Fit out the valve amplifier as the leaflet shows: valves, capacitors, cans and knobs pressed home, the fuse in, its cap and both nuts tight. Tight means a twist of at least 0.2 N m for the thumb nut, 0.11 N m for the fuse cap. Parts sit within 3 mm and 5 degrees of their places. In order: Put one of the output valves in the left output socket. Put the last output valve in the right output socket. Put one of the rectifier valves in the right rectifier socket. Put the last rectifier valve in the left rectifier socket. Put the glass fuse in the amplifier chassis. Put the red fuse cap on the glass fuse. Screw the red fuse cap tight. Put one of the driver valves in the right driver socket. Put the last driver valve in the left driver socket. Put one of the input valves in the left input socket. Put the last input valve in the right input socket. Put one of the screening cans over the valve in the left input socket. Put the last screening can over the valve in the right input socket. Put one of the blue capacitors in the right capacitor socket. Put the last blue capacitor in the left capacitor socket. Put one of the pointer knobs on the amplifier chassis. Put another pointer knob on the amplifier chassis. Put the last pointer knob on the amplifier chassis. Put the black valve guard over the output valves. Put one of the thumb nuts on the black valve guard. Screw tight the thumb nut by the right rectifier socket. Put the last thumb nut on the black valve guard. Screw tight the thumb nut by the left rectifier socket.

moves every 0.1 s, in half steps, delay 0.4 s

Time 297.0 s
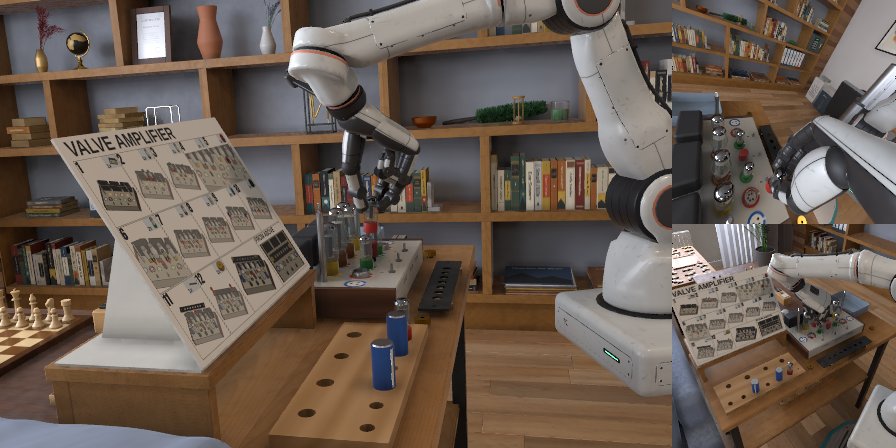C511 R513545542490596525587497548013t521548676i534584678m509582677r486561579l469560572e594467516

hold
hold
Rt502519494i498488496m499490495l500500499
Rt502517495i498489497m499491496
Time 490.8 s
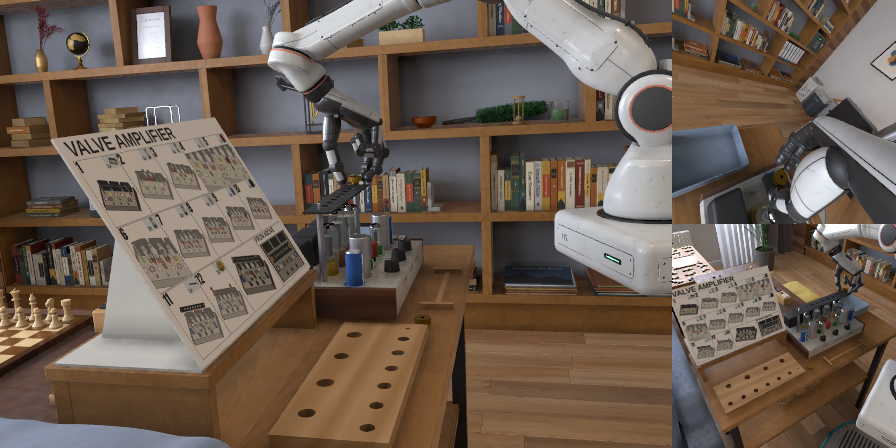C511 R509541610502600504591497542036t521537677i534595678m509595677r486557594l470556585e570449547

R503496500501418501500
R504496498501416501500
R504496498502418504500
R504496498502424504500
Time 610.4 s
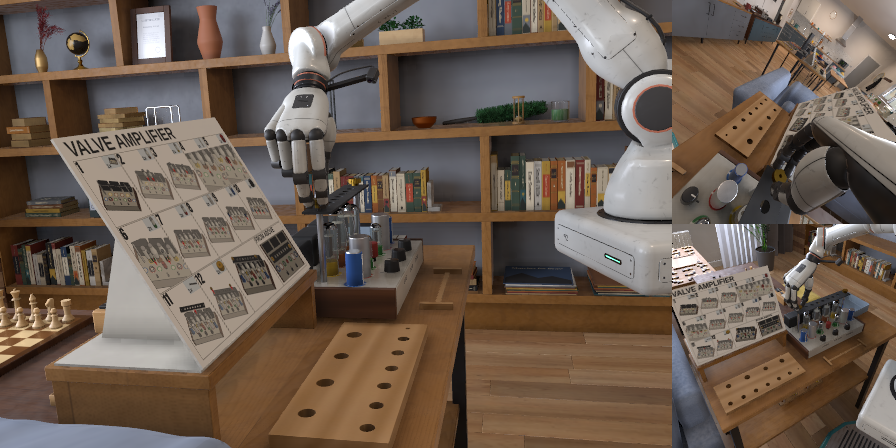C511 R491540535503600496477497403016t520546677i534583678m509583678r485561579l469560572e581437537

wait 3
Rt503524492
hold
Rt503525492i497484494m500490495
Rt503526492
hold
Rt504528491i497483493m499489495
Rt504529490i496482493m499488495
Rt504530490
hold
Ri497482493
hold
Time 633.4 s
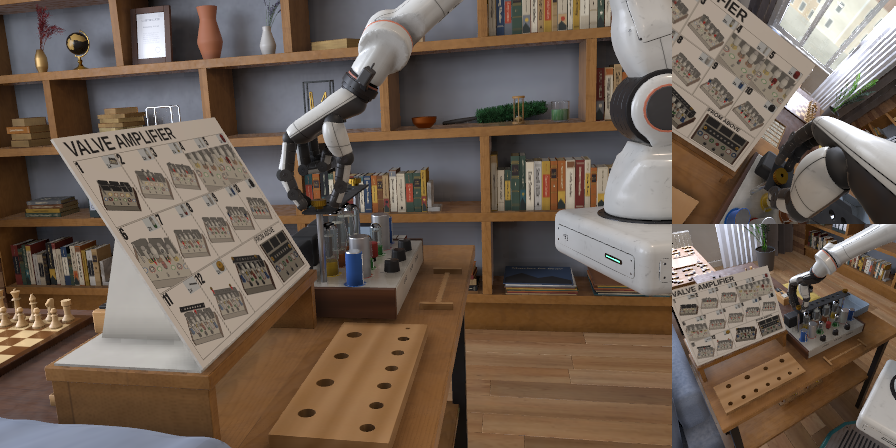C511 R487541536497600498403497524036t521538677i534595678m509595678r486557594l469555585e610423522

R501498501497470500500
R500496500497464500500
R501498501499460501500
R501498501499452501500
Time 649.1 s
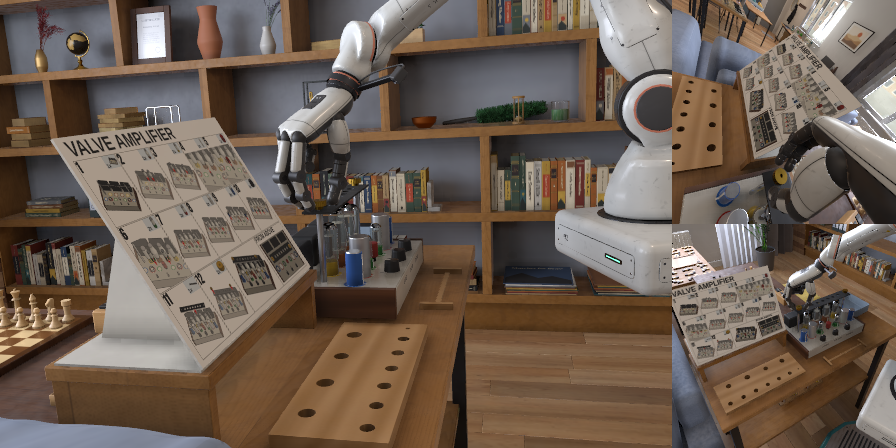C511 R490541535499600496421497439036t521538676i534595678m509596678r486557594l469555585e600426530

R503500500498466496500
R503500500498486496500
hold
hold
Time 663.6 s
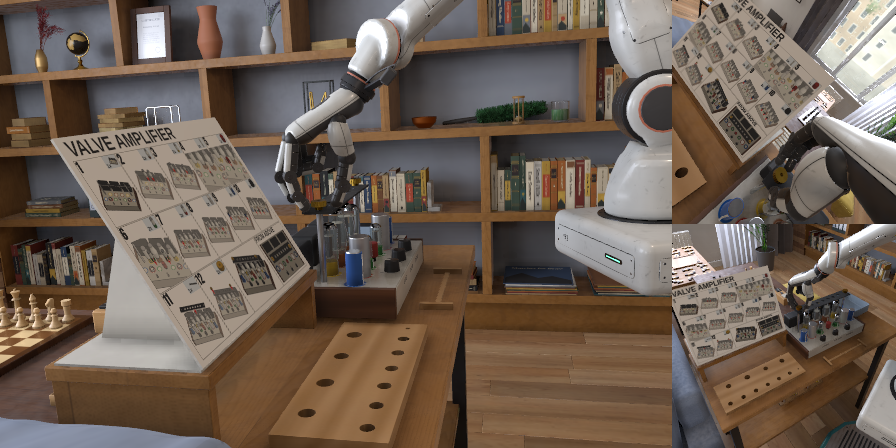C511 R488541535498600497401497488036t522538677i534595678m509595678r486557594l469555585e608423524

R499498501499424499500
R500500500499418499500
R501500501497418497500
R503500503497430497500
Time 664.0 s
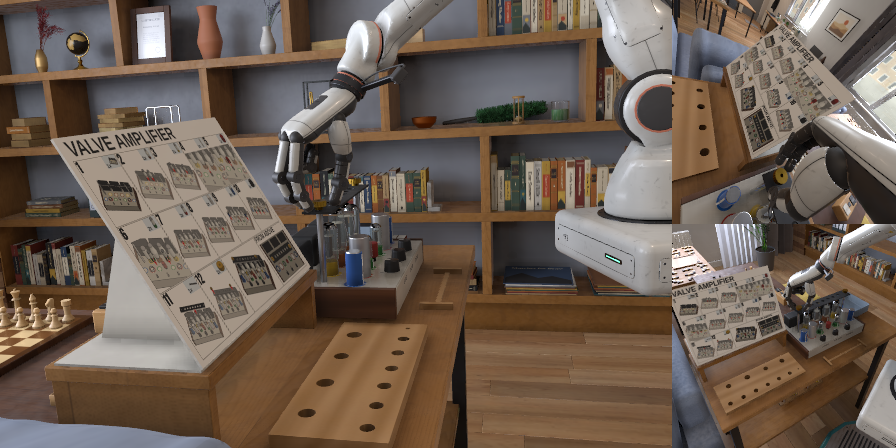C511 R489541535498600496411497455036t522538677i534595678m509595678r486557594l469555585e602425528

R503500503497446497500
R503498500498468496500
R503500500498488496500
R503500500
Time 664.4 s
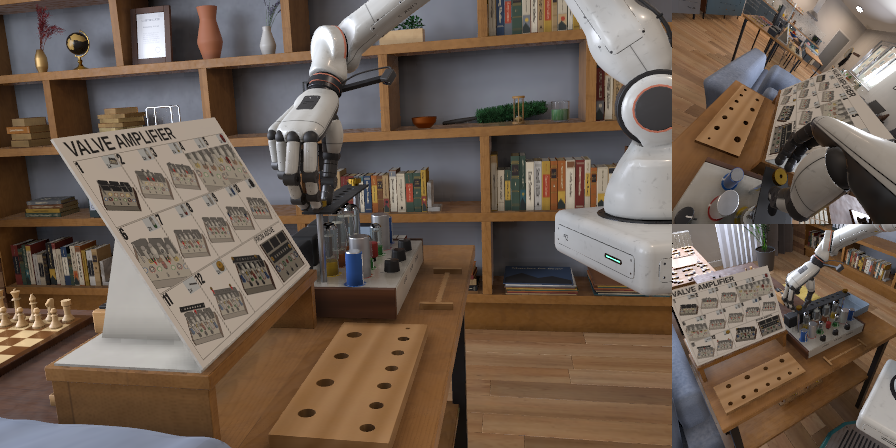C511 R490541535500600497453497412036t522538677i534595678m509595678r486557594l469555585e589432535

hold
hold
hold
hold
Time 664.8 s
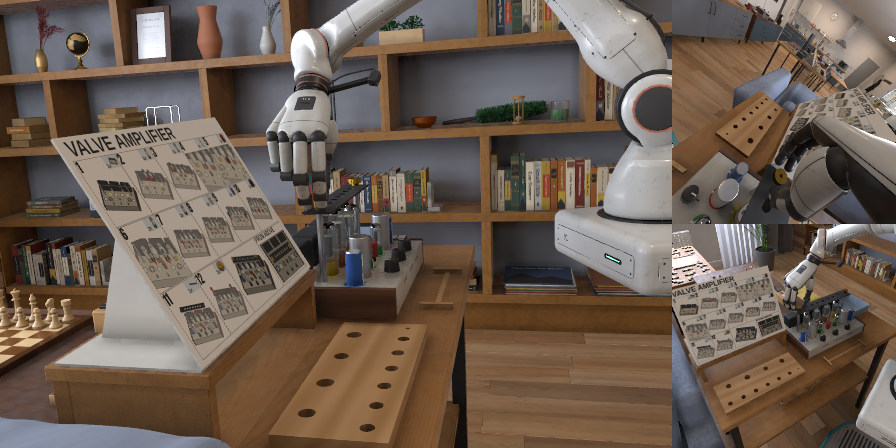C511 R491541535502600496478496402036t522538677i534595678m509595678r486557594l469555585e581437537

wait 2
Rt500504500i500495500m500497501
Rt500505500i500494500m500496501
Rt500505500i500493500m500495500
Rt500505500i500493500m500494500
Rt500504500i500493500m500494500
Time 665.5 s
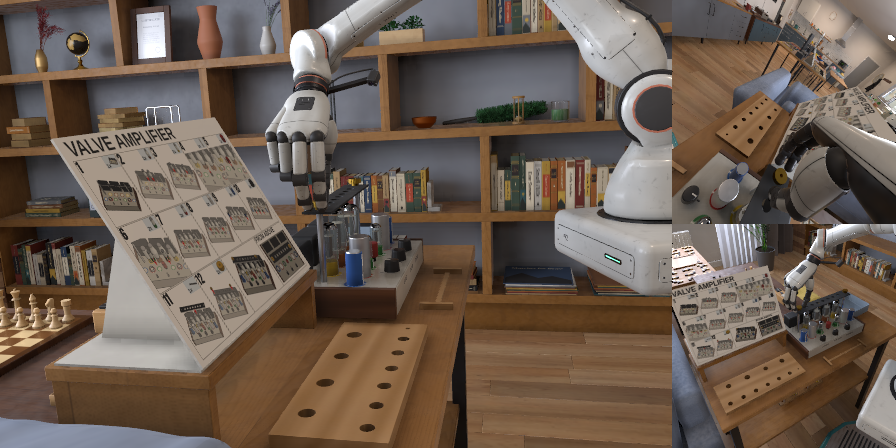C511 R491541535503600496478496403036t522538677i534595678m509595678r486557594l469555585e581437538

Rt500504500i500496500m500494500
Rt500501499i499496499m500498499
Rt501513496i498492497m500494497r500500497l501500498
Rt502522493i498487496m499490495r500500496l501501496
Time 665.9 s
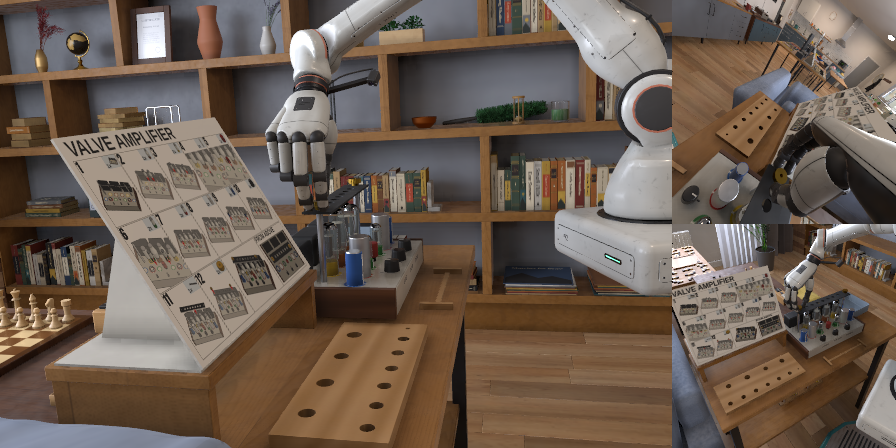C511 R491541535503600496478496403023t522544677i534587679m509589678r486557594l469555585e581437538

Ri498488496r500500496l501501496
Rt501521494r500500496l501501496
Rt501520494m500491496r500500496l501501497
Rr500501496l500501497
Ri498488496r500501496l500501497
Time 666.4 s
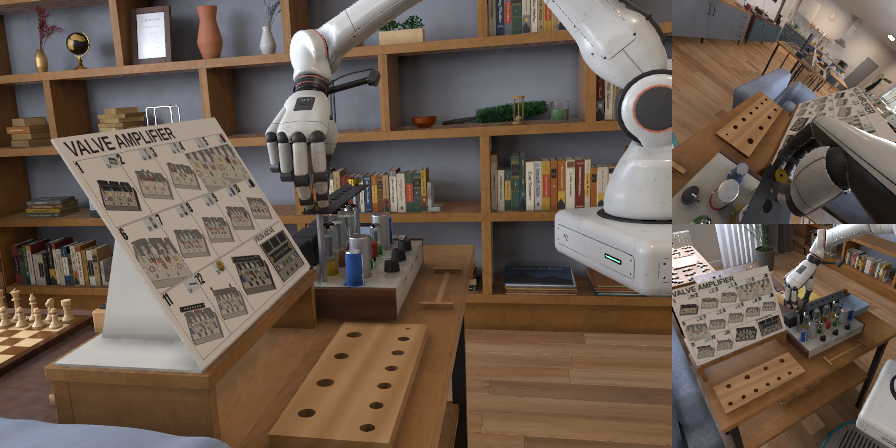C511 R491541535503600496478496403017t522546676i534584679m509585678r486557591l470556582e581437538

hold
Rr500501496l500501497
hold
R503496500500512500500r499501497l500501497
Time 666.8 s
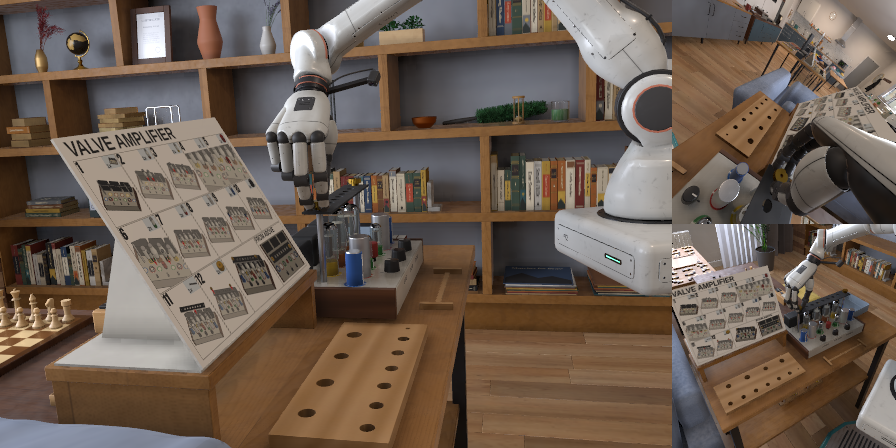C511 R491541535503600496478496403017t522547676i534584679m508585678r486557586l470557578e581437538

R503498500500526500500
R501498499501542501500t502522493i497488496m500490496r499502498l500501499
R501498499501556501500t503525492i497487495m500489495
R501498499501562501500t503528490i496485494m499487494r500502499
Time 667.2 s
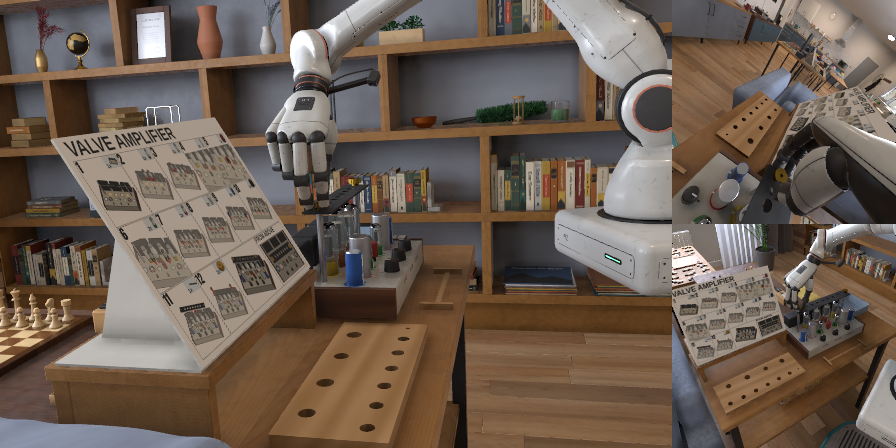C511 R491541535503600496478496403017t522547676i535584679m509585678r486558582l470558574e581437538

R503498500501562501500t503529489
R503496500500562503500
R501496499500560503500
R500498500503558503500
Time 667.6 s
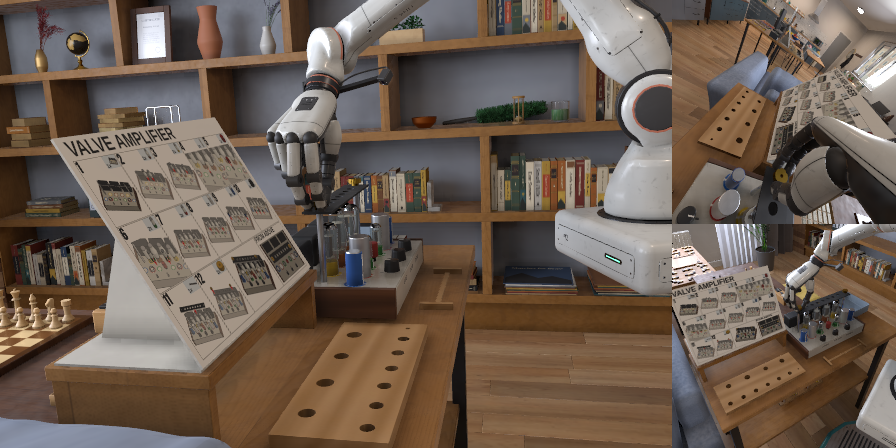C511 R491541535502600495454497411016t521547676i535583678m509585678r486560580l469559572e588432535

R500498500503552503500
R500496500503544503500
R500498500501540501500
R501498501503534500500
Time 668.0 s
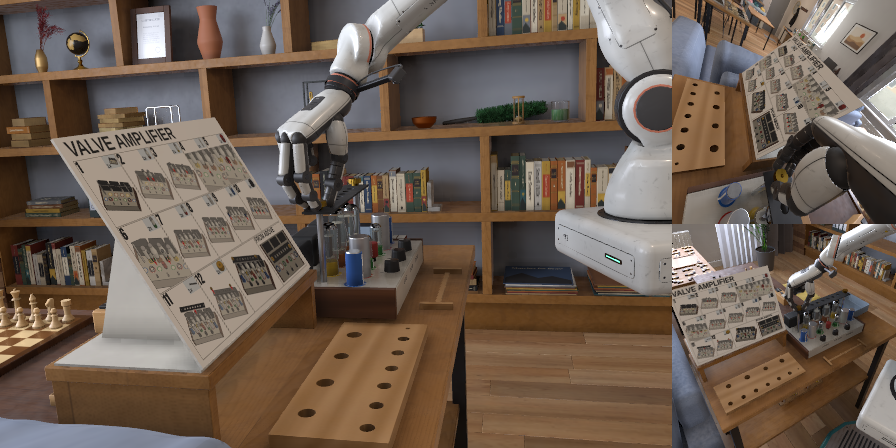C511 R489541535500600494418497443016t521547676i534583678m508585677r486561580l469560572e600426530

R501498501503528500500
R501498501501526501500
R501498501501524501500
R501498501501522499500
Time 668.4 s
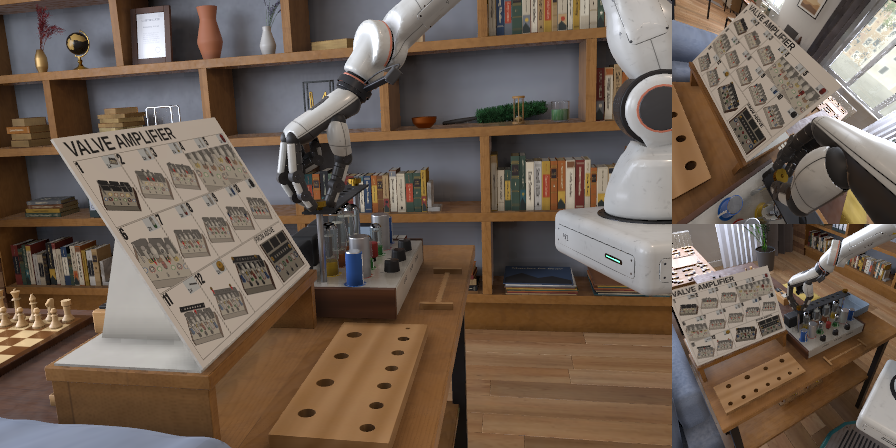C511 R488541535498600495402497478016t521547676i534583678m508585677r486561580l469560572e607424526

R501498501501520499500
R501498501500518500500
R501498501500518500500
R501498501501518499500
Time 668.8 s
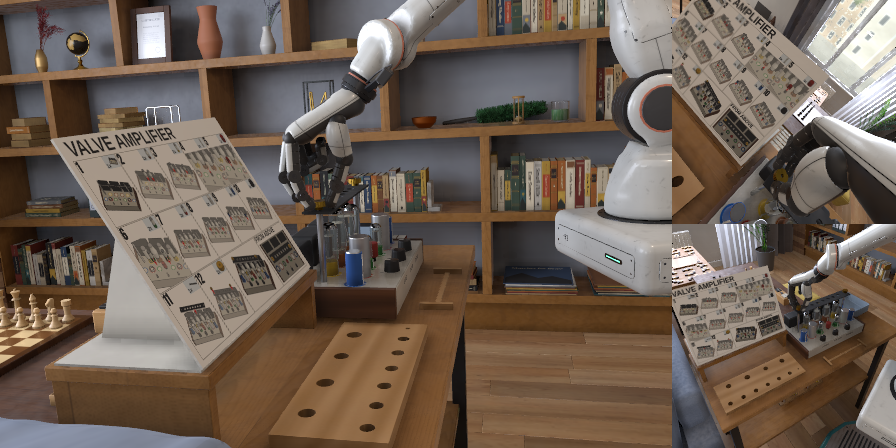C511 R488541535496600496400496503015t521547676i534583678m508585677r486561580l469560572e609423524

R501498501501520499500
R501498501500522500500
R501498501500522500500
R501498501501524499500
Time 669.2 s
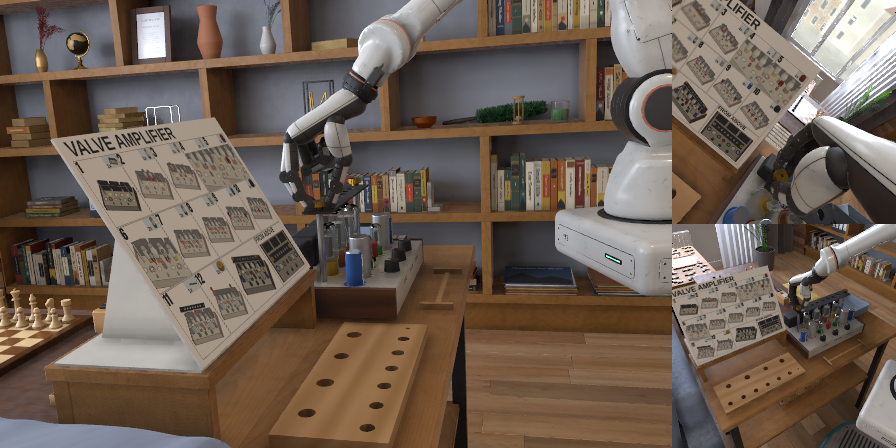C511 R488541535496600496402497517015t521547676i534583678m508585677r486561580l469560572e610423523

R501498501501528499500
R501498501500536500500
R501498501501544501500
R501498501503552500500
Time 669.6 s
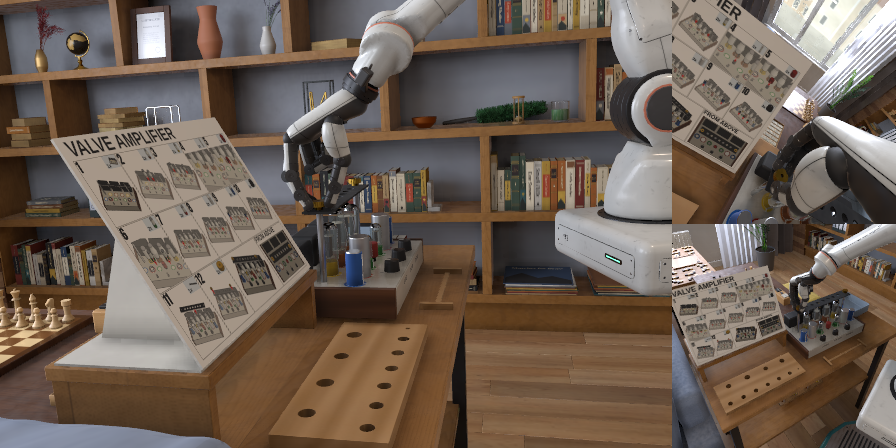C511 R487541536496600497405497531015t521547676i534583678m508585677r486561580l469560572e610423522

R501498501501558499500
R501498501501562499500
R503498503501562499500
R503498503500562497500
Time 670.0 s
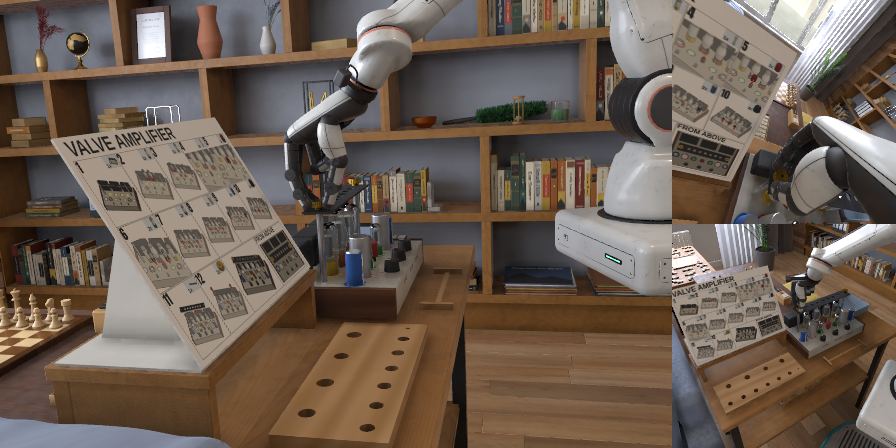C511 R487541536495600498418497557015t521547676i534583678m508585677r486561580l469560572e608423520

R503498503500562497500
R504498501500562497500
R504498501500562497500
R504498501500562497500
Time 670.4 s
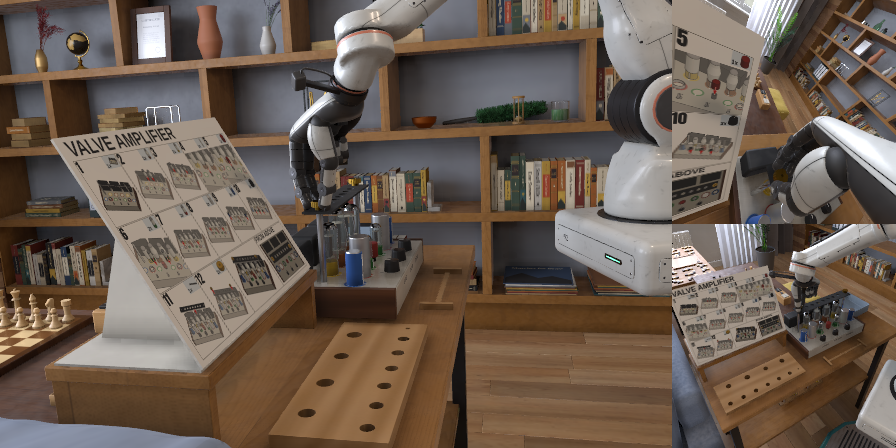C511 R487541538494600501453496588015t521547676i534583678m508585677r486561580l469560572e600426517

R504498501499562499500
R504498501499562499500
R504498501499564499500
R504498501499562499500
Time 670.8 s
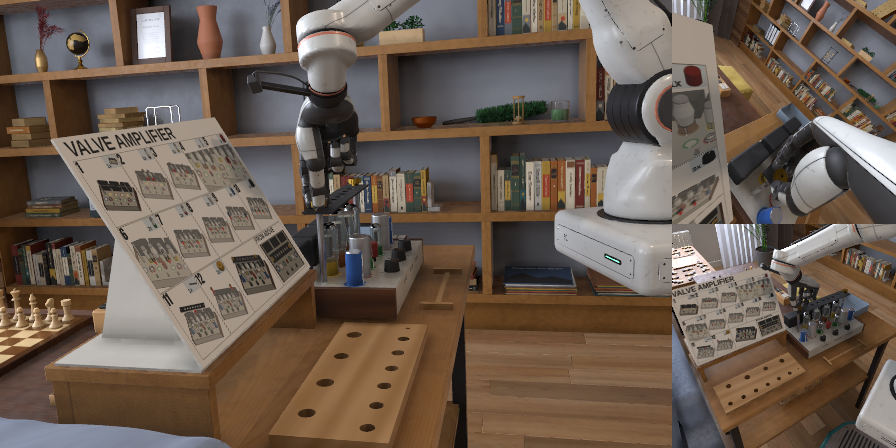C511 R487541539496600503493497600015t521547676i534583678m508584677r486561580l469560572e588431515

R504498501497562497500t503528490i497484494m500488495
R504498501497562497500
R504498501499562499500
R504498501497562500500
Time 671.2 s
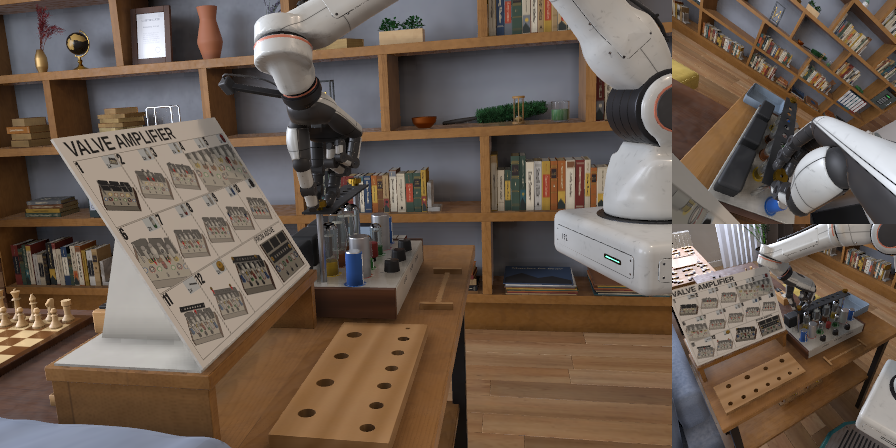C511 R488541540497600505540496591015t522547676i534583678m508584677r486561580l469560572e575439514

R504498501497562500500
R504498501497562500500
R503498500497560500500
R503498500497548500500
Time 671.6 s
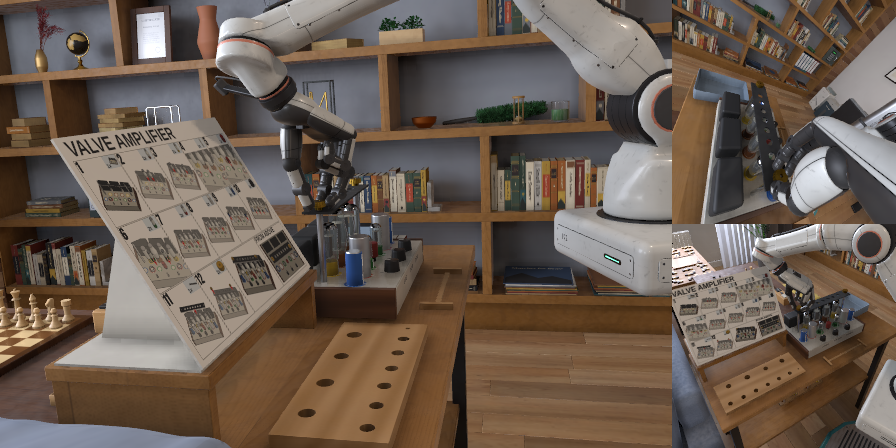C511 R490541540501600506582496557015t522547676i534583678m508584677r486561580l469560572e565449517

R503498500497536500500
R504498498496520502500
hold
hold
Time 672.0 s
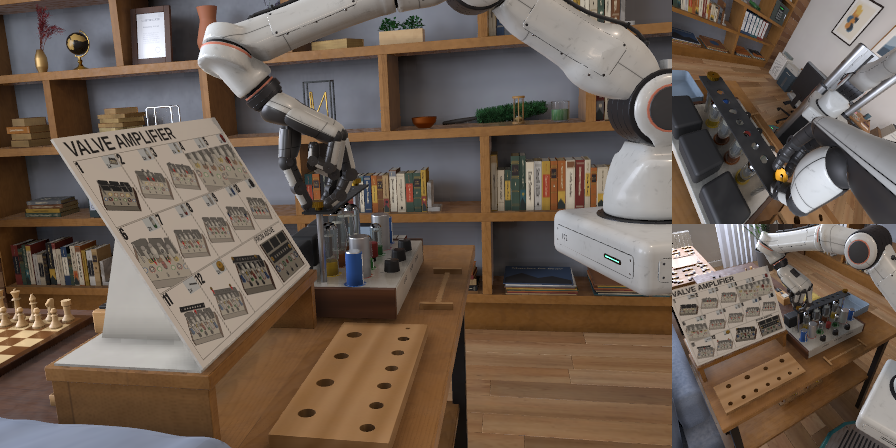C511 R491541540503600505599496512015t522547676i534583678m508584677r486561580l469560572e558456523

hold
hold
Rt502523492i497487495m500491496
Rt501509498i499495499m500496499
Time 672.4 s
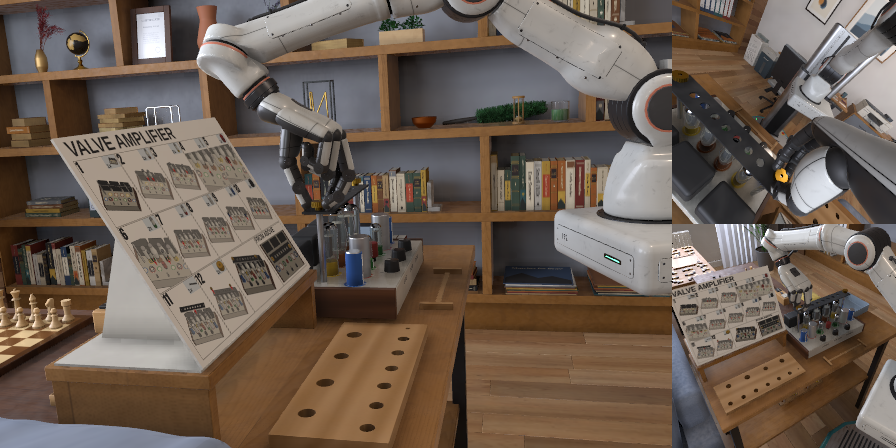C511 R491541540504600504600497494015t522547676i534583678m508584677r486561580l469560572e557458525

Rt500499500i500501500m500501500
Rt500499500i500501500
Rt500499500i500502500m500502500
R503498500t500499500i500502500m500502500
Rt500496500i499506500m500505500r500499501l500499501
Rt499492499i499511499m500508500r500500505l501497504
Rt499493500i499508500r500498505l501496506
Rt500497500m501504500r500496506l501498507
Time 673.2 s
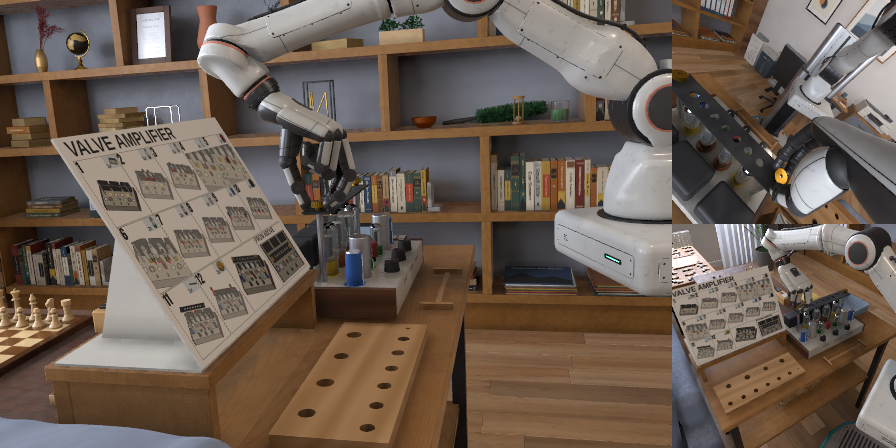C511 R491541539503600503600497495020t522544677i535585678m508586678r486561580l469560572e557458525

Rt500501500r500498508
Rl500500502
Rt500501500r500501505l500500502
Rr500500503l500500502
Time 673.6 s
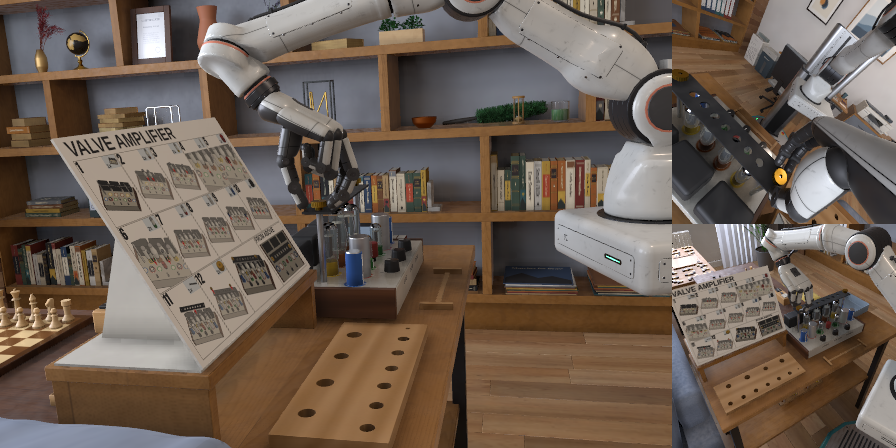C511 R491541539503600503600497495036t521537676i534595678m508594678r486560584l469557576e557458525

Rl501500502
R503498500500498500500l501500502
R503498500500484500500
R501498499500466500500
